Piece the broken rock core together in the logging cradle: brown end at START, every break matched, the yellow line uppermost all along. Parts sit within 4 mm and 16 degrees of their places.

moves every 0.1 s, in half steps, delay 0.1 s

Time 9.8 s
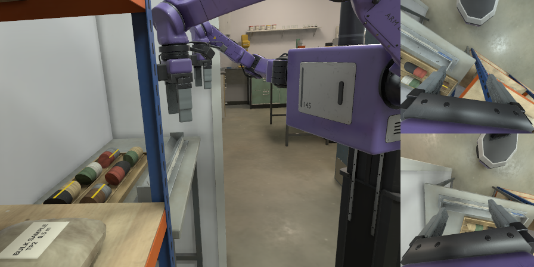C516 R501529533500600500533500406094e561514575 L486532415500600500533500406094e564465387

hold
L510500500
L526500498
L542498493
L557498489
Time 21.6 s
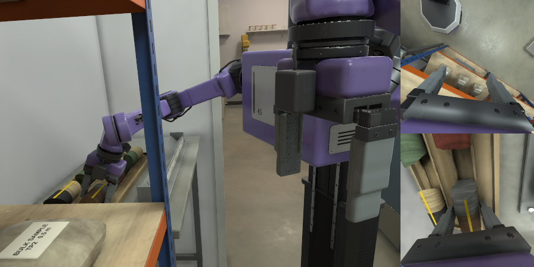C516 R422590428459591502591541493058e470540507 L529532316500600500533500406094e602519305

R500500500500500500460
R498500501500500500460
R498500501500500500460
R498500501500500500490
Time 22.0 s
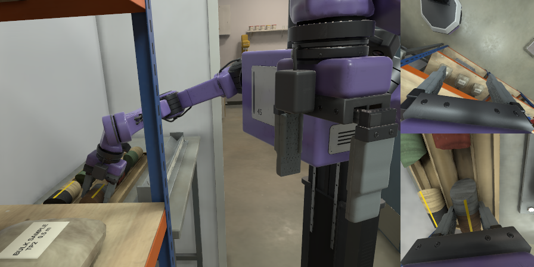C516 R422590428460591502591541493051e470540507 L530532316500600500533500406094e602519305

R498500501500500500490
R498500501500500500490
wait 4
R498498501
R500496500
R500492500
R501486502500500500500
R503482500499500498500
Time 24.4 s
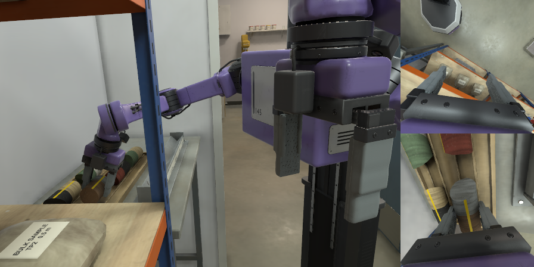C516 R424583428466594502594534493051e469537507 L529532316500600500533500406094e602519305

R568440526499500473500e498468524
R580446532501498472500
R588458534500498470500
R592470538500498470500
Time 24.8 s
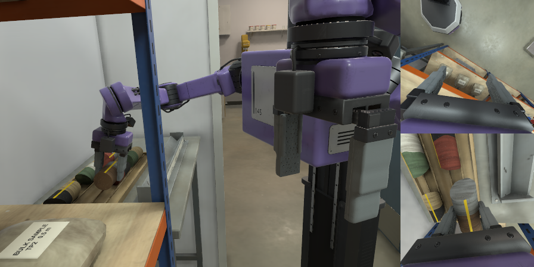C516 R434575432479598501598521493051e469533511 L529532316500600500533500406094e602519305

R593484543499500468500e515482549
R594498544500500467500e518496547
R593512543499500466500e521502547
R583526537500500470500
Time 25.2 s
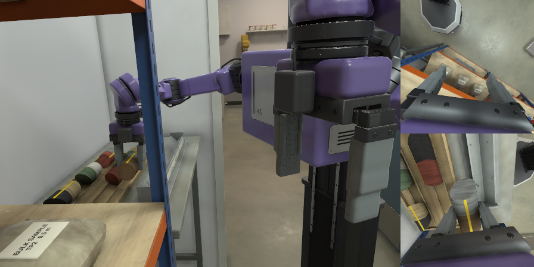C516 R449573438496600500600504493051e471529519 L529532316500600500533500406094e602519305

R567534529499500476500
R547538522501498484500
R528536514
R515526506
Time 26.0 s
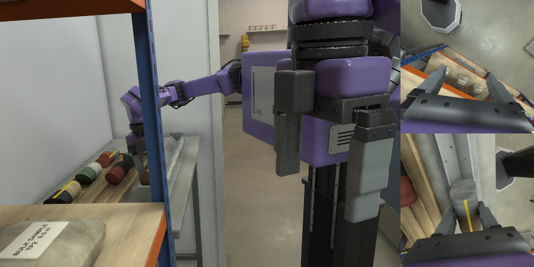C516 R460581444509600500599491494051e475532525 L529532316500600500533500406094e602519305

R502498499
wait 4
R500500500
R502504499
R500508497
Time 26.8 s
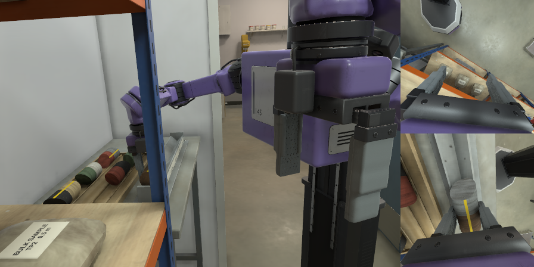C516 R460582443509600500599491494051e475532525 L529532316500600500533500406094e602519305

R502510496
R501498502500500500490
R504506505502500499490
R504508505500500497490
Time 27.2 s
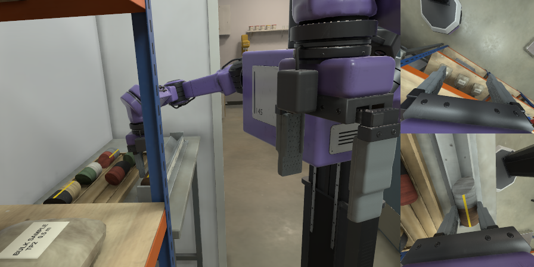C516 R460580443508600499600492494040e475532525 L530532316500600500533500406094e602519305

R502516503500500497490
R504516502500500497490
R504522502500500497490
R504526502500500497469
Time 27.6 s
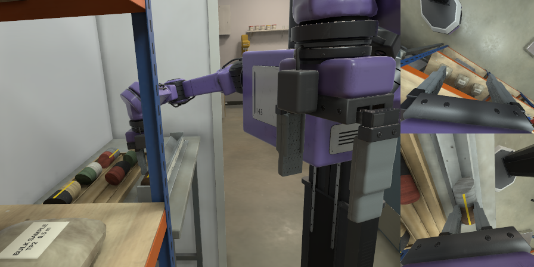C516 R460579443508600499600492494028e475531525 L530532316500600500533500406094e602519305

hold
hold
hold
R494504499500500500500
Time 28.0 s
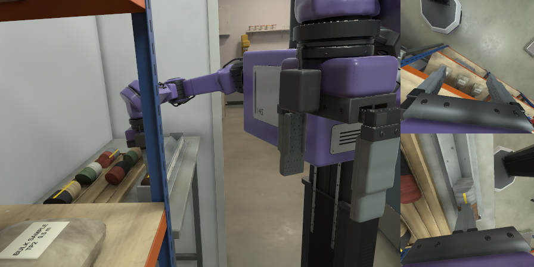C516 R460578443508600499600492494000e474530525 L530532316500600500533500406094e602519305

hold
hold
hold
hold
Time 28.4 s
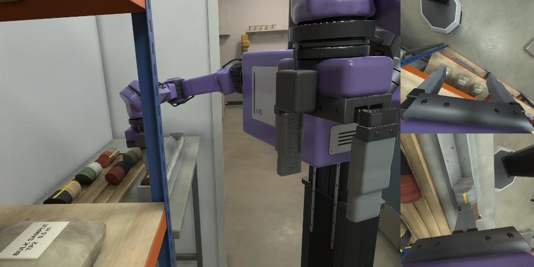C516 R460578443508600500599492494000e474530525 L530532316500600500533500406094e602519305

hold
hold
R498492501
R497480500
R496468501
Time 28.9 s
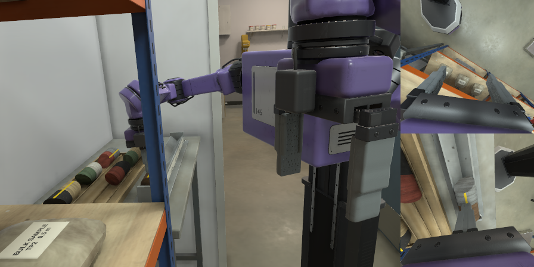C516 R459578443508600500600492494000e474530525 L530532316500600500533500406094e602519305

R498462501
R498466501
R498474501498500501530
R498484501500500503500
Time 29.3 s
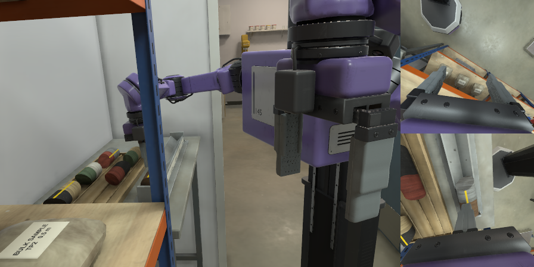C516 R459572443508600499600492494000e474526525 L529532316500600500533500406094e602519305

R500490503501500504540
R501494502501500504532
R501496502499500506500e502506499
hold
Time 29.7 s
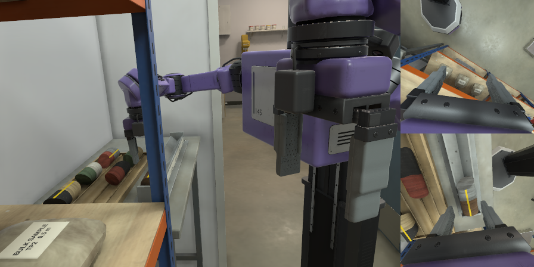C516 R459570443506600499600494494062e474525525 L529532316500600500533500406094e602519305

R500500500500500503500
R500500500
hold
hold
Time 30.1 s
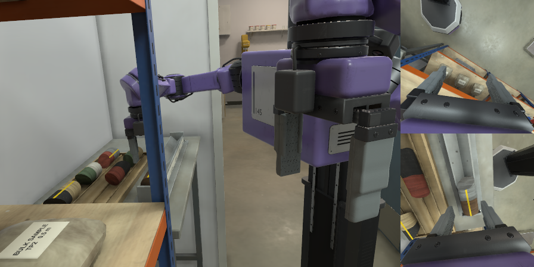C516 R459570443504600499600496494062e474526526 L529532316500600500533500406094e602519305

R504506502501500502496
R507514502503500500495
R510526503
R507536502
R506544501500500500500
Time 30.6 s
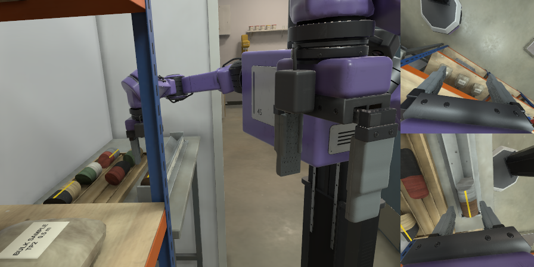C516 R460572444504600500600496494057e474527526 L529532316500600500533500406094e602519305

R502550503
R501550502
R501546502e507524502
R500538500e506522501
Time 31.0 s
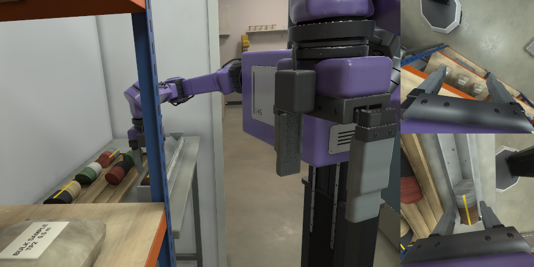C516 R460580444504600500600496494057e475530526 L529532316500600500533500406094e602519305

R500528500e506520501
R500520500
hold
R500506500
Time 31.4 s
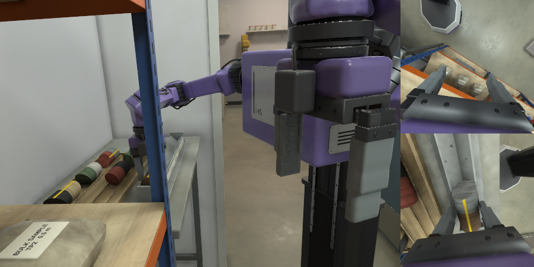C516 R460585444504600500600496494057e476533526 L529532316500600500533500406094e602519305

hold
hold
hold
R502502499500500500497
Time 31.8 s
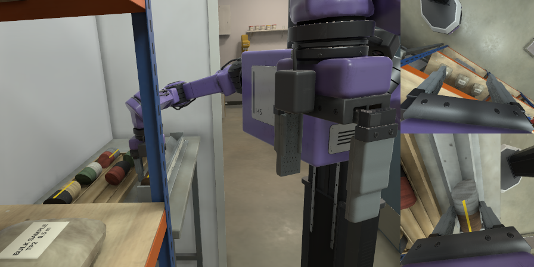C516 R460585444504600500600496494057e476533526 L529532316500600500533500406094e602519305

R502504499
R502506499
R502506499
R502506499
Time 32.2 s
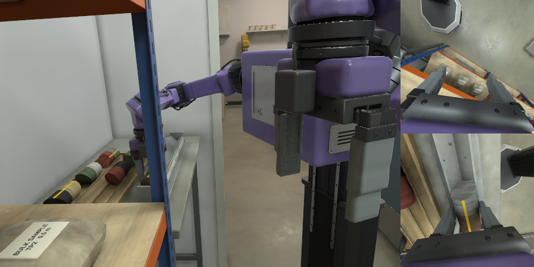C516 R460586444504600500600496494054e476533526 L529532316500600500533500406094e602519305

hold
R501504502
R501504502
R501506502
R500500500
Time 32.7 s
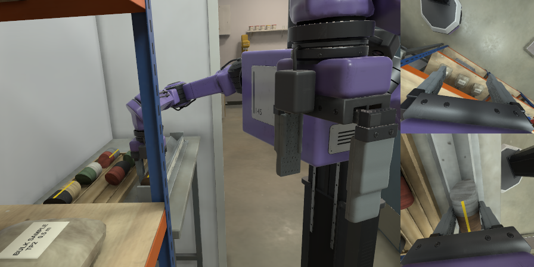C516 R460586444504600500600496494054e476534526 L529532316500600500533500406094e602519305

hold
hold
hold
hold
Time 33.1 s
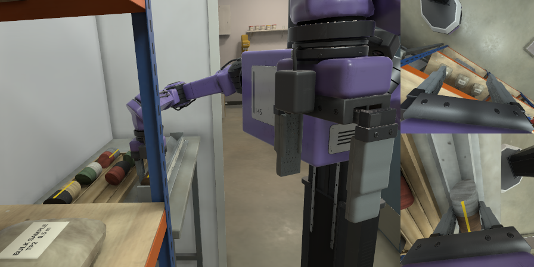C516 R460586444504600500600496494054e476534526 L529532316500600500533500406094e602519305

hold
R500500500500500500491
hold
R501500502
hold
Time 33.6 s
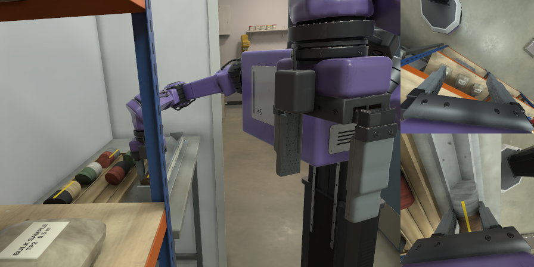C516 R460586444504600500600496494051e476534526 L529532316500600500533500406094e602519305

R501500502500500500491
R501500502500500500490
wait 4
R500498500500500503500
R502498499500500507500
R500496497500500510500
R499496496500500513500
